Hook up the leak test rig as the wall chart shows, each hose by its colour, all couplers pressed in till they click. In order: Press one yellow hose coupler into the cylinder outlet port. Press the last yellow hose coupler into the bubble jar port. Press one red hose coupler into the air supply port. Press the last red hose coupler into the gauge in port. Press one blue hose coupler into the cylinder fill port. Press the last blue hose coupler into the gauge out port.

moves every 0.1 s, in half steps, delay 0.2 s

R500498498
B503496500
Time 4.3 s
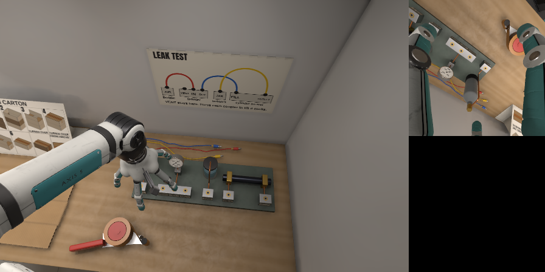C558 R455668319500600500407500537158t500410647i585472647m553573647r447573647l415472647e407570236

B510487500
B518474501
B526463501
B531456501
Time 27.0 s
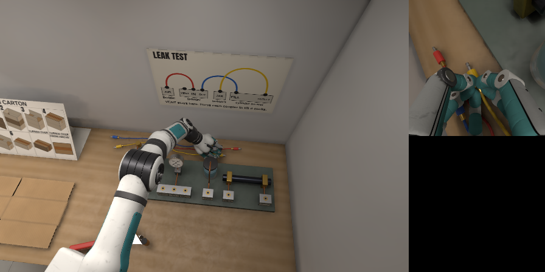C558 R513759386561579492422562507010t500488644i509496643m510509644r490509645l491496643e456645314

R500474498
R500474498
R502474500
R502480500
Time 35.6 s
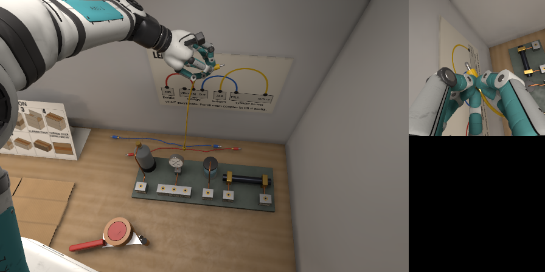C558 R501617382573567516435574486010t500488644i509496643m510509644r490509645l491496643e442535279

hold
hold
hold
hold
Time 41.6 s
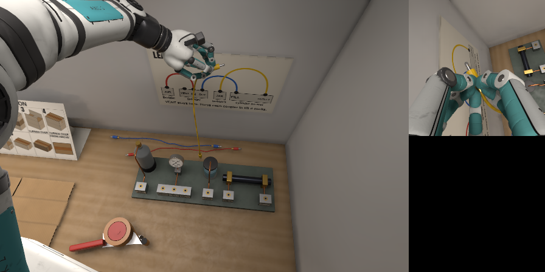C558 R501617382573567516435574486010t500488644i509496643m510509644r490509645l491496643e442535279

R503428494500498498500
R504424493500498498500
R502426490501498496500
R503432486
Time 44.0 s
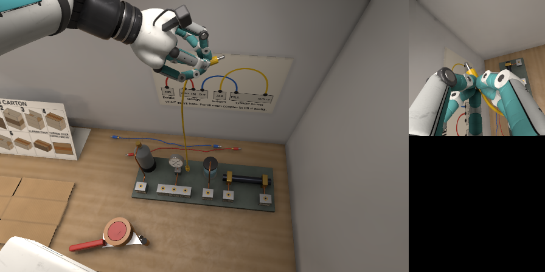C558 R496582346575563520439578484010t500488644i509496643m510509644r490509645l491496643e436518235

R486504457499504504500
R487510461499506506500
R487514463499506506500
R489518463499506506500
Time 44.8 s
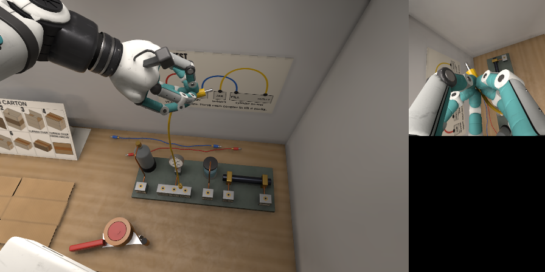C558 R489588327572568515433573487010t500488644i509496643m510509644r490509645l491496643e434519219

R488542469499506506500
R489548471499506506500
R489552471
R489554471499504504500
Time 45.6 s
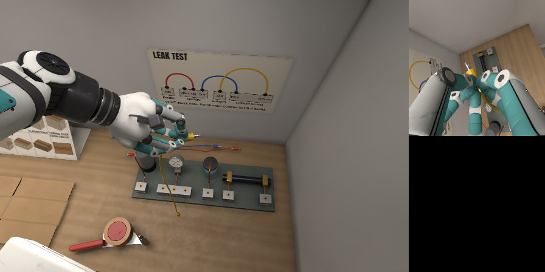C558 R484607315568573509428569491010t500488644i509496643m510509644r490509645l491496643e434519217

R485560481499506506500
R489552484
R494536489499502504500t500503499
R497520493
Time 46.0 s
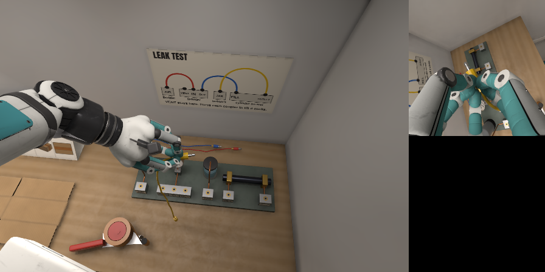C558 R480621311565575506425566494010t500488644i509496643m510509644r490509645l491496643e435518222

hold
hold
Rt500503498
hold
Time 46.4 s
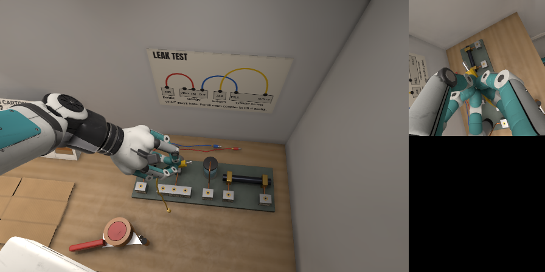C558 R479626310564576505424565494009t500488644i509496643m509509644r491509645l491496643e435518225

hold
hold
hold
hold
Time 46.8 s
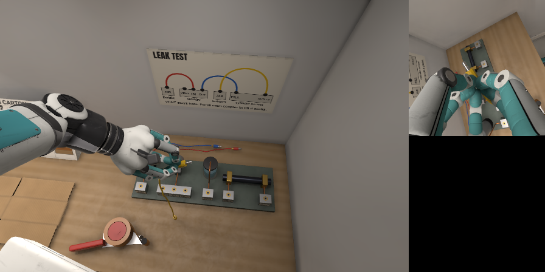C558 R479626310564576505424564494009t500488644i509496643m509509644r491509645l491496643e435518224

hold
hold
hold
hold
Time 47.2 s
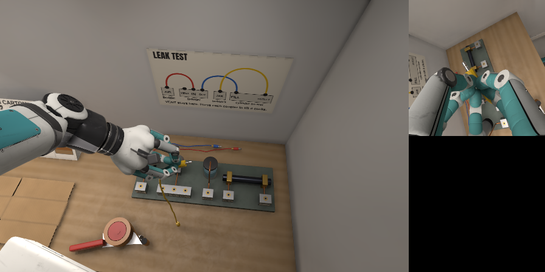C558 R479626310564576505424564494009t500488644i509496643m509509644r491509645l491496643e435518224

hold
hold
hold
hold
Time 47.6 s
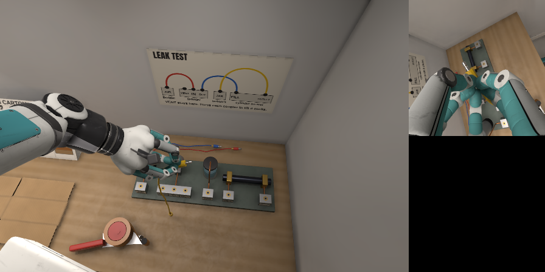C558 R479626310564576505424564494009t500488644i509496643m509509644r491509645l491496643e435518224

hold
hold
hold
hold
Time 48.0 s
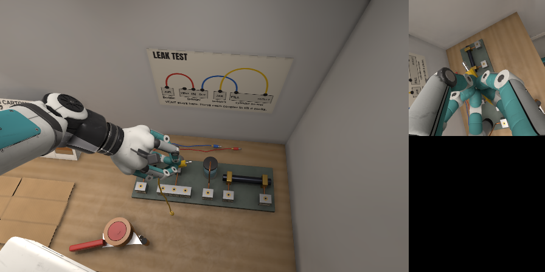C558 R479626310564576505424564494009t500488644i509496643m509509644r491509645l491496643e435518224

hold
hold
hold
hold
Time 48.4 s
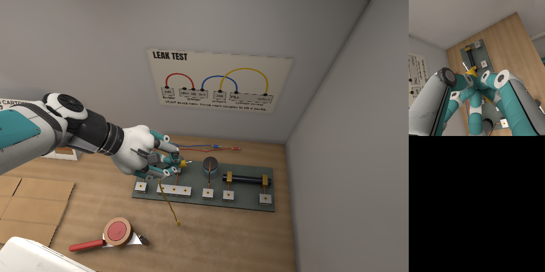C558 R479626310564576505424564494009t500488644i509496643m509509644r491509645l491496643e435518224

hold
hold
hold
hold
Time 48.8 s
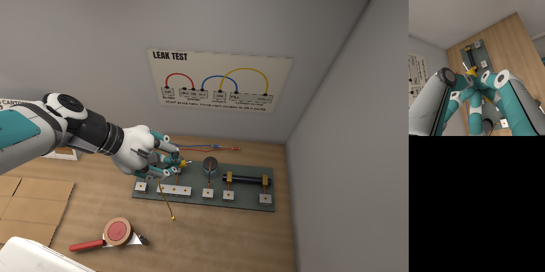C558 R479626310564576505424564494009t500488644i509496643m509509644r491509645l491496643e435518224

hold
hold
R511514498499500504500
R521530496498498508500
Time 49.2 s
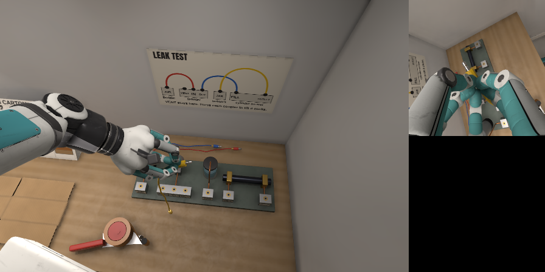C558 R479626310564576505424564494009t500488644i509496643m509509644r491509645l491496643e435518224

R532548494500496512500
R538560493499496516500
R540566492498496518500
R540568494498496518500
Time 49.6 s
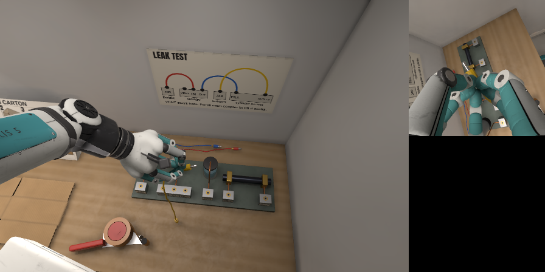C558 R482632310560580505421560493009t500488644i509496643m509509644r491509645l491496643e435518228

R542568494498496518500
R544566496499496516500
R547564497499494516500
R547564497498494518500
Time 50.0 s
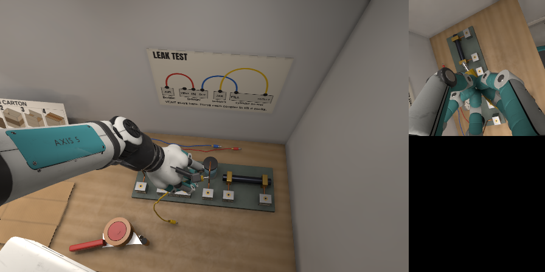C558 R492649308547588505413547489009t500488644i509496643m509509644r491509645l491496643e440519242

R546562495498496518500
R546562493497494516500
R548562493497492516500
R550562494497492516500
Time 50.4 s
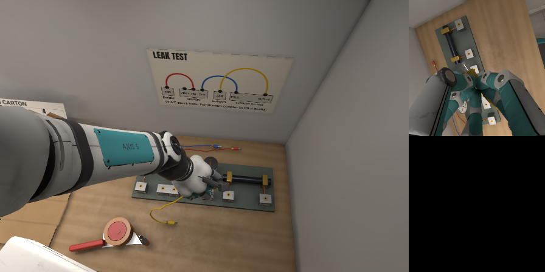C558 R500662308536593505408537485009t500488644i509496643m509509644r491509645l491496643e448522251

R552560496497490516500
R551560500497490518500
R551558502497490518500
R551558500495490515500
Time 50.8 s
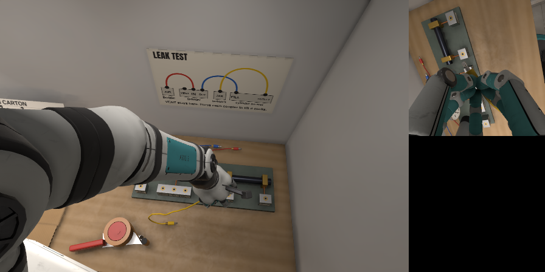C558 R511676307524597505405525479009t500488644i509496643m509509644r491509645l491496643e462529262

R549558499495490515500
R547556499497490516500
R539546499498492512500
R527532499498494510500
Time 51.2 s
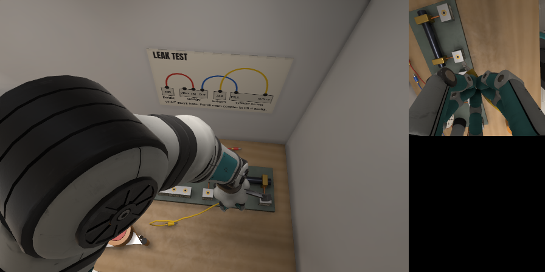C558 R523691308509600502405509471009t500488644i509496643m509509644r491509645l491496643e480543271

R513514498
R502502498
hold
hold
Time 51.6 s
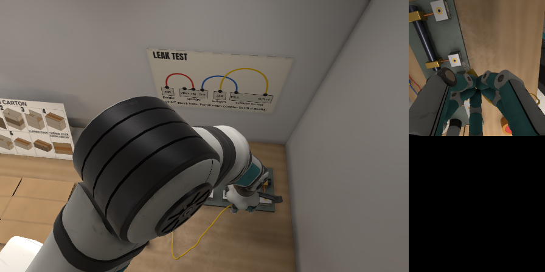C558 R528697308503600501406503467009t500488644i509496643m509509644r491509645l491496643e485548272

hold
hold
hold
R498500500
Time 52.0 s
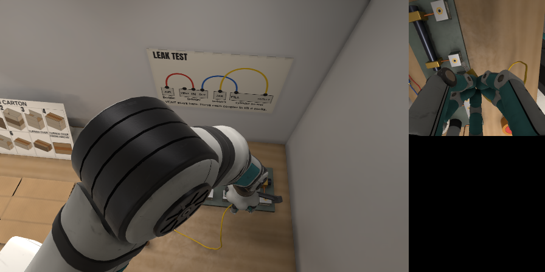C558 R528697308503600501406504467009t500488644i509496643m509509644r491509645l491496643e485548272

hold
hold
hold
hold
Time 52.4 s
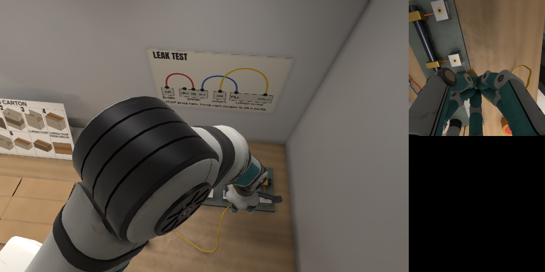C558 R527697308503600501406504467009t500488644i509496643m509509644r491509645l491496643e485548272

hold
hold
R499504496500504502500
R497510495501510506500
R497518495502518511500
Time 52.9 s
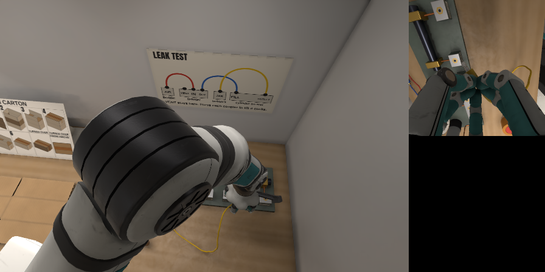C558 R527698308503600501405503468009t500488644i509496643m509509644r491509645l491496643e485548272

R499522496502524513500
R497526495501526515500
R496526497503524515500
R494524499503524515500
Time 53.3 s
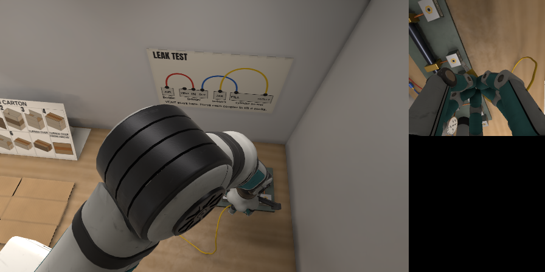C558 R527702308496600502402496481009t500488644i509496643m509509644r491509645l491496643e488551273

R496522501503524515500
R496522501503524515500
R496522501503524515500
R495522503505524515500
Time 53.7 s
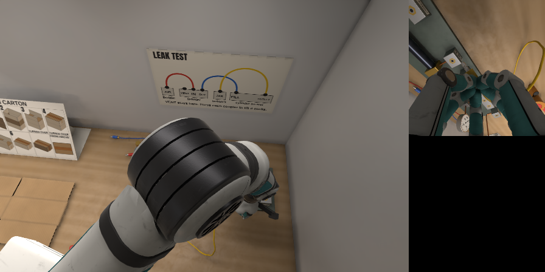C558 R526708308485599506401485499009t500488644i509496643m509509644r491509645l491496643e493557273

R497522506505524515500
R496520507505526515500
R498518510505524515500
R498518510507524516500
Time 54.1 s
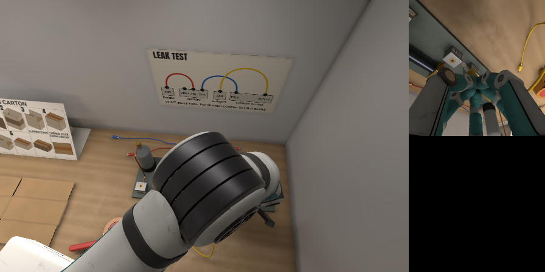C558 R525713310474596514406472519009t500488644i509496643m509509644r491509645l491496643e499565273

R500518510507524514500
R502518511507524514500
R504518511507524514500
R504518513509524514500
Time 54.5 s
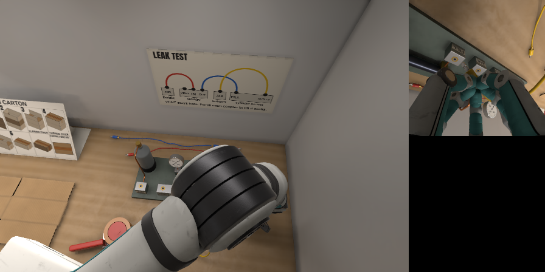C558 R525717313468592522413462532009t500488644i509496643m509509644r491509645l491496643e503569272

R504516513509524514500
R507514514509524514500
R509514514509524514500
R509514514509524514500
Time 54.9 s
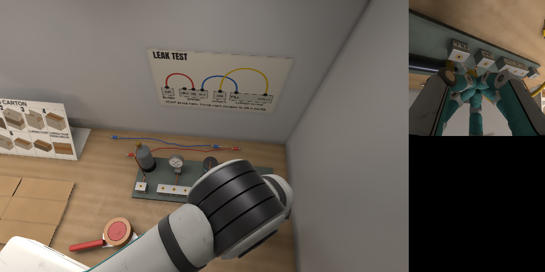C558 R526721316463587534425451544009t500488644i509496643m509509644r491509645l491496643e507576271

R512514513510524512500
R514512513512524513500
R514512513512524513500
R518512514512524513500
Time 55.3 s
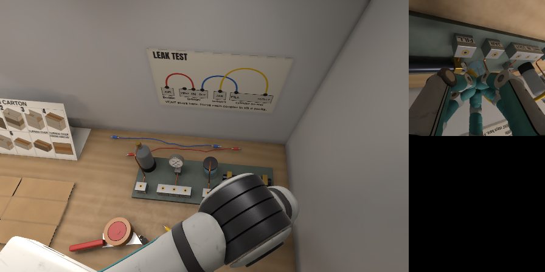C558 R529724320462580546439441552009t500488644i509496643m509509644r491509645l491496643e510583269

R518512512512524511500
R520510512512524511500
R522508511512524511500
R524508511514524511500
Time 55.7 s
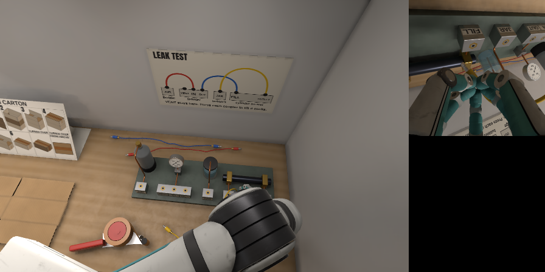C558 R534727324465571561456430556009t500488644i509496643m509508644r491509645l491496643e514592266

R527508509515524509500
R529506508515524509500
R532506504513524509500
R532506504513524509500
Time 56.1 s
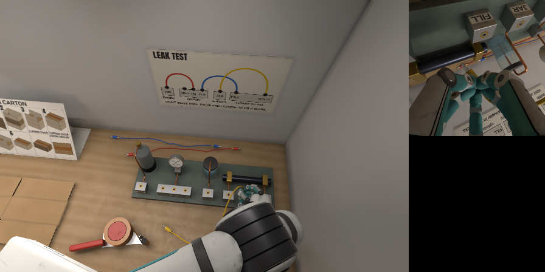C558 R539729326471563572470422555009t500488644i509496643m509508644r491509645l491496643e516597264

R534506503515524507500
R533508500515526507500
R535506499515526507500
R536506495515524507500
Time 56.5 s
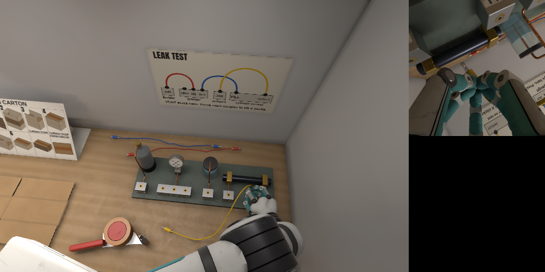C558 R547730328481553583485415551009t500488644i509496643m509508644r491509645l491496643e518604260

R538506491515524507500
R539504487515524505500
R538504485516524503500
R529504487512520502500
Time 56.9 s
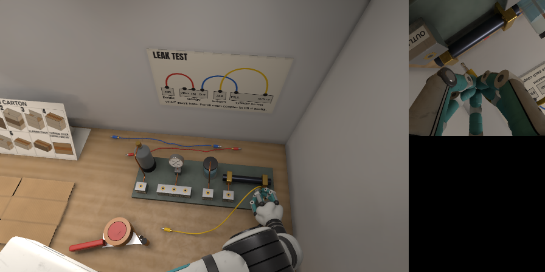C558 R556732327494543590499410543009t500488644i509496643m509508644r491509645l491496643e519611257

R520502492508516502500
R511500494
R503500496502502500500
R498498500
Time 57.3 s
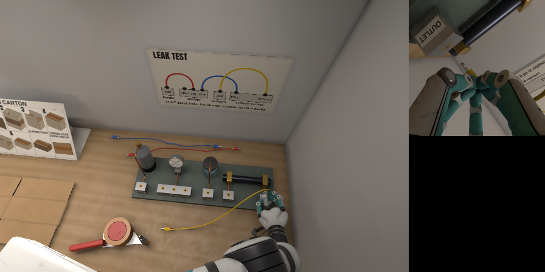C558 R563733324506536593505407536009t500488644i509496643m509508644r491509645l491496643e519617254

hold
hold
hold
hold
